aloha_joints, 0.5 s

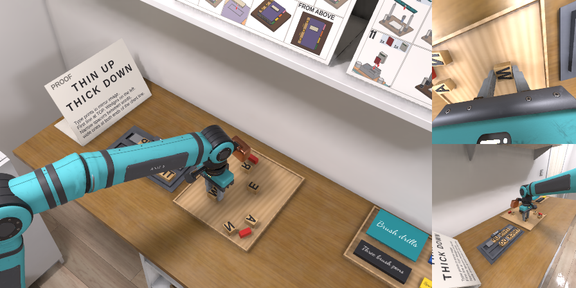R joints 26 11 96 0 73 -14, 685 -307 30, 0 0 -100, 21 98 0, 36. Base. Camera 13 -717 1137, 57 34 -75, 52 -85 1
[0.457, 0.189, 1.681, -0.001, 1.272, -0.241, 0.33, 0.000, 0.000, 0.000]

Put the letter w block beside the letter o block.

[0.456, 0.189, 1.681, -0.002, 1.271, -0.240, 0.26, 0.000, 0.000, 0.000]
